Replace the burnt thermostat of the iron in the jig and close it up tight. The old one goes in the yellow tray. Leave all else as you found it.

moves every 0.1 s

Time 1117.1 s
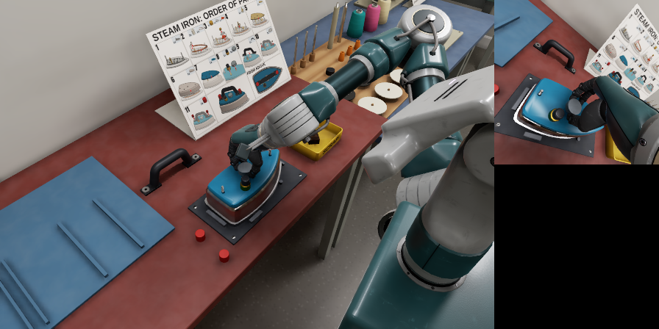C547 R500653393500600500433500574022t517528624i527567626m505564625r490543556l478542550e585589420

hold
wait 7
R501499499501500501500
R502499499501500503500
R504499498501500504500
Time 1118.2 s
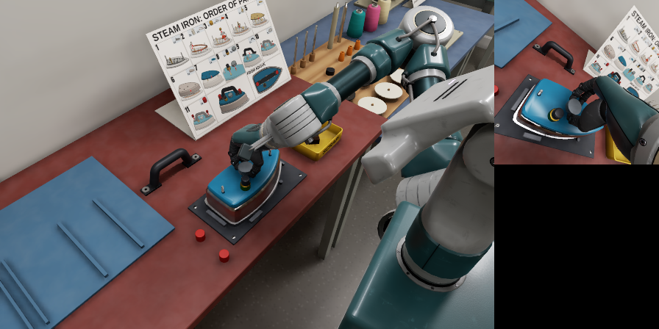C547 R500653393498600501433498574022t517528624i527567626m505564625r490543556l478542550e586590421

R504500498501500504500
R503500498501500503500
hold
hold
R500500499
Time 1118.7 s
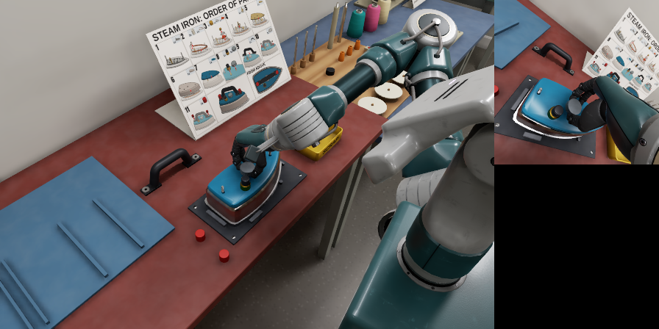C547 R501653393494600502433495574022t517528624i527567626m505564625r490543556l478542550e588592421

R500501499
hold
R500501499
R500502499
